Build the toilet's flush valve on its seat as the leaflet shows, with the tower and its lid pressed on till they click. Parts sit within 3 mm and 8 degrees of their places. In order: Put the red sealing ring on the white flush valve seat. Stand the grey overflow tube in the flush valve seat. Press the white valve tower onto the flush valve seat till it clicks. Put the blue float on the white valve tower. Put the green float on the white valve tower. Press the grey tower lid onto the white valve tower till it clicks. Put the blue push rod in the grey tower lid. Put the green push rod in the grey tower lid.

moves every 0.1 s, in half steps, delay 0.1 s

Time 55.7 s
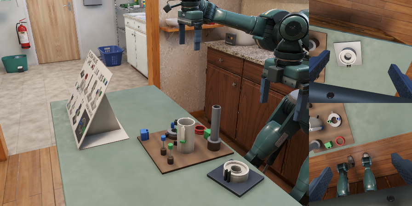C525 R531560509500600501464499593110e556535572 L583583414499600500537500407110e647557387

hold
B501499500
B503495500
B506489501
B510483501
B513478501
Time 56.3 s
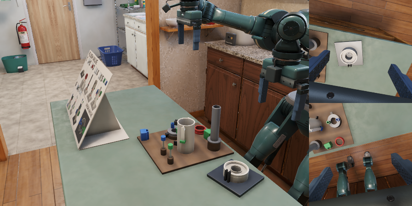C525 R530560510500600501464499593110e554535574 L581583416499600500537500407110e645557389

B516473501
B518470502
B520467502
B521465502
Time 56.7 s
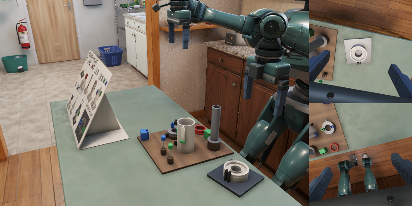C525 R520560517500600501463499593110e544535581 L572583423499600500537500407110e636557396

B522462502
B522462502
B522462502
B522463502
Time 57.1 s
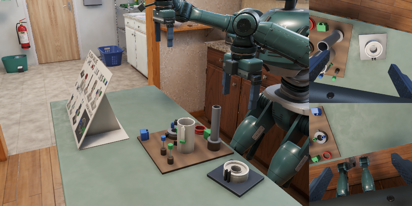C525 R506560528500600501463499593110e530535591 L558583434499600500538500407110e622557407

B521465502
B519468502
B517471502
B514476501
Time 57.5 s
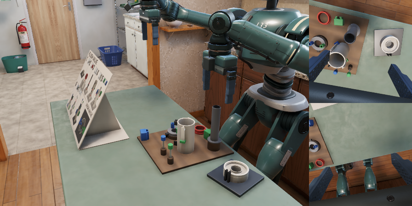C525 R492560537500600501462499593110e516535601 L545583444500600500539500408110e609557418

B511480501
B509485501
B506490501
hold
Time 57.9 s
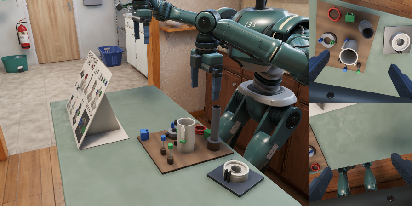C525 R484560543500600500462499592110e508535607 L537583449500600500539500408110e602557424

hold
hold
R489500498498514503500e504488505 L501500516500496500500e497490501
R476500496494530505500e505480506 L501502537500490500500e494480501
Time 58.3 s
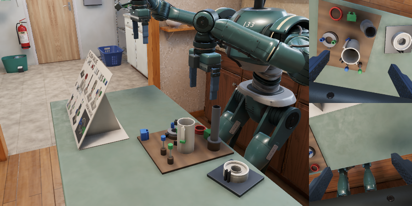C525 R483560543500600501462499592110e507535607 L537583450499600500539500408110e601557424

R465496495490548508500e510466510 L502500560500480500500e488472504
R455496491487562508500e515460510 L504502578500468500500e480464508
R448494491484572509500e511470505 L506502594500458500500e469464513
R445492489482574509500e504488501 L507502602501452498500e458474519
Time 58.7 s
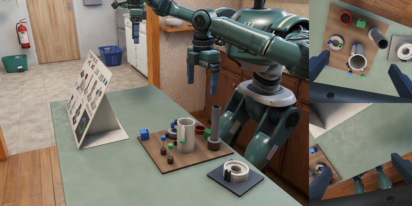C525 R476559542494600495493504600110e509529609 L537583461499600499552500414110e599551425

R444492490480574508500e501496498 L508502598501454498500
R445490489477574506500 L507504585500462500500
R444490490475576505500 L505502564502476501500
R444488490472574502500 L502500543502486501500
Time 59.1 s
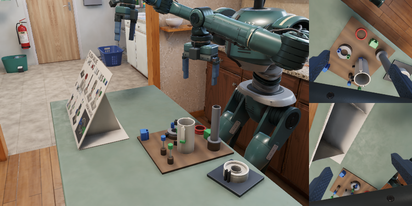C525 R465558540484598487544519588110e510527609 L538584481500600499575499434110e589547430

R445488491470572501500 L500500522
R446486490470572498500
R446484490468572497500
R446482490466572496500 L501500498
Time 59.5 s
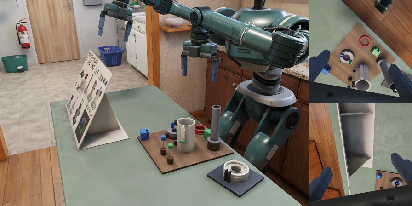C525 R453555539474594478581534548110e509528607 L539584487500600500579500439110e586546432

R445482491463570494500
R447482493461568493500
R447480493460568492500
R450480492460566492500
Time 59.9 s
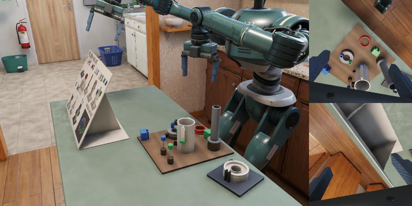C525 R442551537464588470593535493110e509528605 L539584487500600500579500439110e586546432

R450480492459562489500
R453480494459556489500
R462482496465546491500
R473486496476532493500
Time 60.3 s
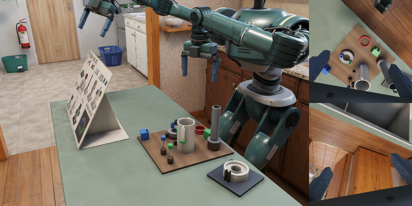C525 R431547536455582463581519444110e509529601 L539584487500600500579500439110e586547432

R487492498488518496500
hold
hold
hold
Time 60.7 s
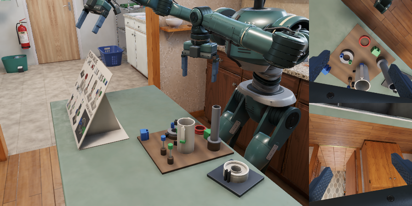C525 R428545535452579461571509430110e509529600 L539584487500600500579500439110e586547432

hold
hold
L499500502
hold
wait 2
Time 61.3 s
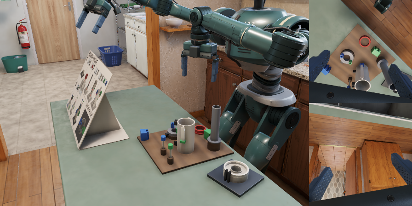C525 R428545535452579462571510431110e509529600 L539584487500600500579500439110e586546432

L499506497500488500460
L502514494500476500460
L504520491501462498460
L504522491500448500461
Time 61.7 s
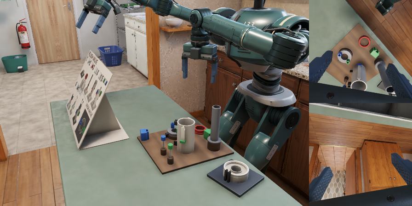C525 R428545535452579462571510431110e509529600 L539586486500600500586500448096e586547432

L504526491500434500500
L506530492500428500500
L504538491500430500500
L505544489500440500500e517512490
